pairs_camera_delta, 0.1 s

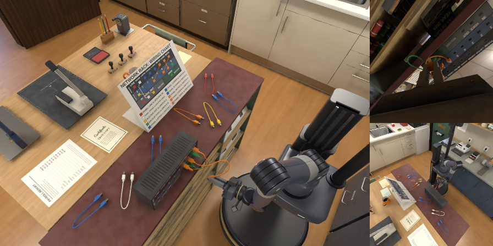R 130 259 1172, -84 -33 44, -53 29 -79, 13. Base. Camera 2005, 0 -58 -82

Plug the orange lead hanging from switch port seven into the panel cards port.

position x=-4 y=-10 z=-13 rotation rx=-2.6 ry=-2.4 rz=+7.9 grip=-13 | base forward=+0 left=+0 turn_left=+0.0
